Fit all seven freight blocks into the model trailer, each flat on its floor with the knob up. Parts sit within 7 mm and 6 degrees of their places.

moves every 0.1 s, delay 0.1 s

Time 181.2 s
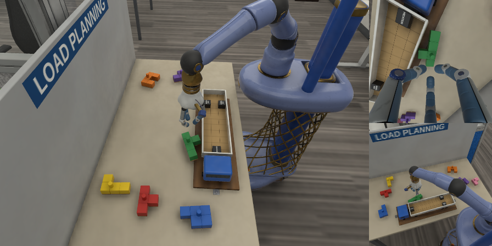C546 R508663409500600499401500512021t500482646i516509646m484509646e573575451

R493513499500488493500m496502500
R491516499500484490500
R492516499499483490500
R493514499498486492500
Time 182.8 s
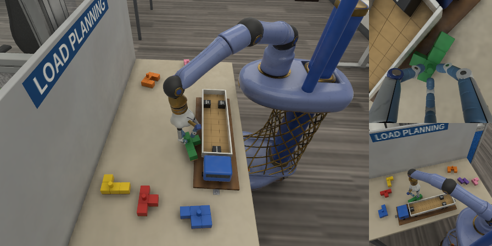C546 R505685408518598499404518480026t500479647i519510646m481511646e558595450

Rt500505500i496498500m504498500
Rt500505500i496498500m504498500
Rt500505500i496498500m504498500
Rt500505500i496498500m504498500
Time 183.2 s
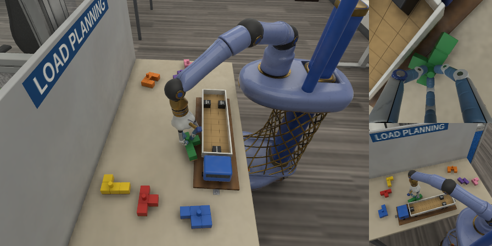C546 R506688408518598499404518480016t500485647i514508647m486508646e558595450

Rt500499500i500499500m504497500
R500498500t500504498i495497497m505497497
R500496500t500510494i487492492m512493492
R500492500t500513493i484491491m513493491
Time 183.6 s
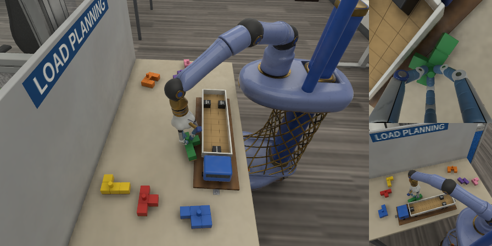C546 R506687408518598499404518480013t500486647i514508647m488507647e558595450

R500488501
R500485500i486492492m512493493
R500483500t500512494i485491491m513493492
R500484500t500513493i483490489m515492491
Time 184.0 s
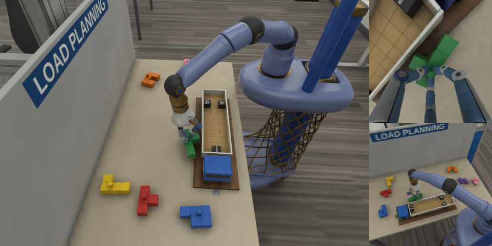C546 R506683408518598499404517480010t500488646i512507646m489506646e558593450

R500488501t500515492i481488488m517491489
R500493500i481488487m518490489
R500497500
Rt500515492
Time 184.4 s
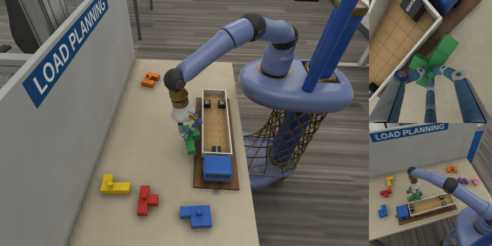C546 R506678408518598499404517480010t500488646i512507646m489506645e559591451

hold
R500498500
R500487500500501500500
R502474500501503501500
R507464501501508503500
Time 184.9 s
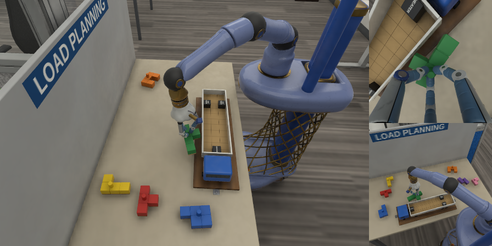C546 R505675408518598499403517481010t500488646i512507646m489506645e559590451

R513460500501512505500e527467501
R526466500501513507500
R537479499501512507500
R538493500501509505500
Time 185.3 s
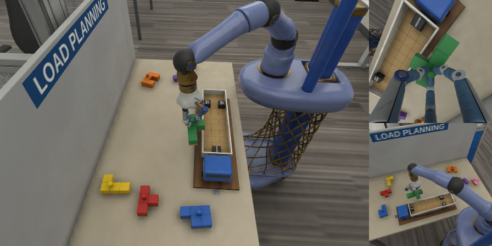C546 R512660408510599498401510496010t500488646i512507646m489506645e571576452

R533505500500505503500
R522513500500502502500
R511516500
R503515500
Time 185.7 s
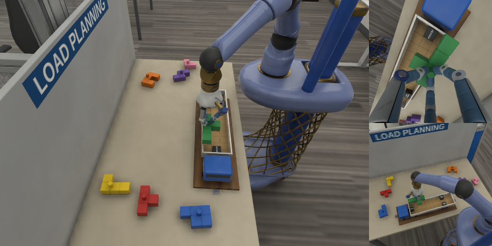C546 R525661407503600497400504506010t500488646i512507646m489506645e583566454

R500512500
hold
R500501500
hold
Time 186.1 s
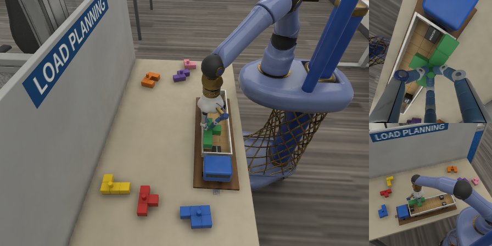C546 R526666407504600497400504506010t500488646i512507646m489506645e583567452

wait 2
R501500501499499500500
R501501500i481487487m518491489
R501501500498499499500
R501501500498499499500
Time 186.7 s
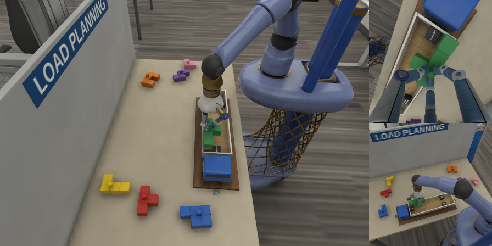C546 R526667407504600497400504505010t500488646i512507646m489506645e582567453

R501502500
R501503500
R500504500
R500505500
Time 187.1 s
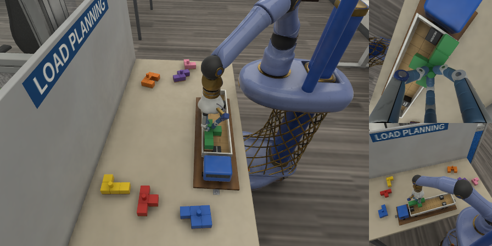C546 R527668407505600495400505504010t500488646i512507646m489506645e582567453

R500505500
R500504500
R500504501
R500504501
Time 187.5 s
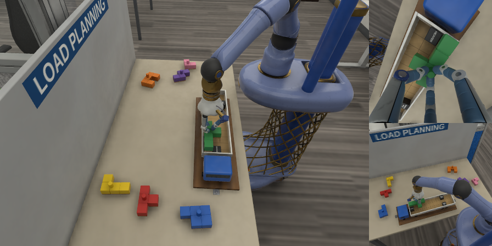C546 R527670407505600495400505504010t500488646i512507646m489506645e581568452

R500504500
R500504500
R500504500
R500504500
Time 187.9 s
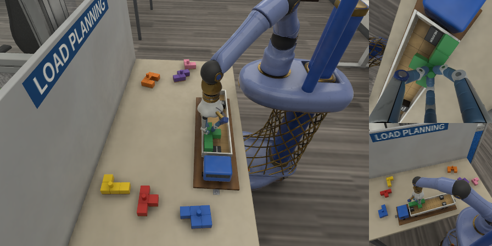C546 R527672407505600495400505504010t500488646i512507646m489506645e581569452

R500505500
R500505500
R500504500
R500504501
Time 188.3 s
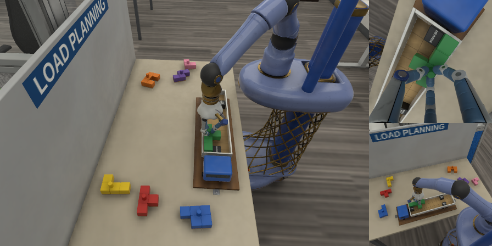C546 R527675407505600495400505504010t500488646i512507646m489506645e580570451

R500504501
R500504500i481487487m518492490
hold
hold
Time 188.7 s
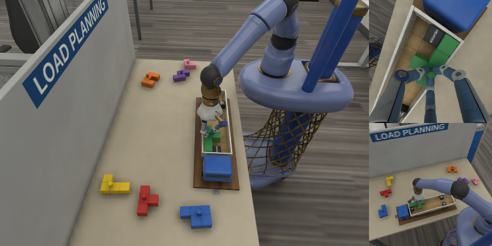C546 R527677407505600495400505504010t500488646i512507646m489506645e580571451

hold
R500501500t500508496i490493494m509496495
Rt500501500i499500500m501500500
Rt500499500i501500500m499500500
Rt500498500i501501500m499501500
Rt500498500i502501500m498501500
Rt500498500
Ri502501500m498501500
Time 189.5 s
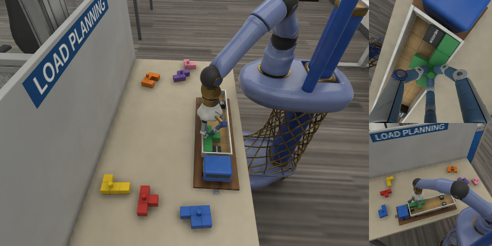C546 R527677407505600495400505504015t500485647i515508646m487508646e580571451

Ri501500500
Rt500498500m499501500
Rt500498500m499501500
R499492502499500500500t500494500i504503500m495503500
R498480504t500494500
R492476514497501503500m496502501
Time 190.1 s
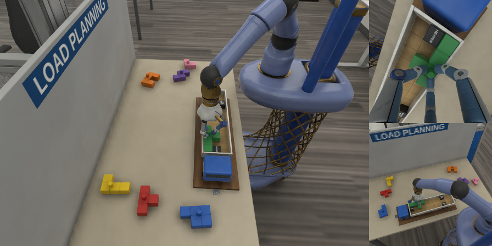C546 R527676407505600494400505504021t500482647i516509647m484509646e580570451

R483481529493502508500
R478488538491503512500
R476494540490502514500
R477498539491502514500
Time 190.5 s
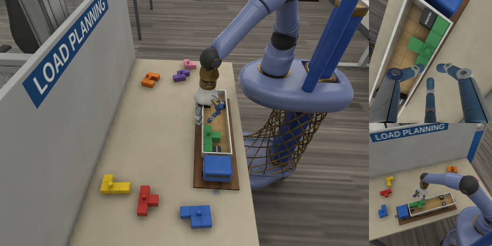C546 R520668418493599485400494506030t500477647i520511647m480511647e582560462

R476499540493502515500
R475500541495501514500
R474500543499501511500
R473500544503501508500
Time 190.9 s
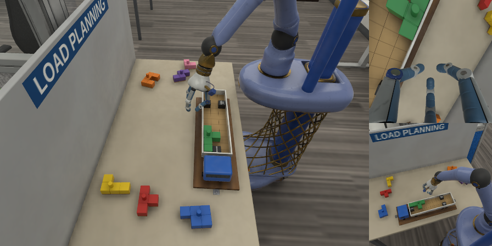C546 R509667435472593474404474510030t500477647i520511647m480511647e581554476

R472501543505500506500
R472502543505500504500
R472502543506500503500
R472503543506499503500e486506506
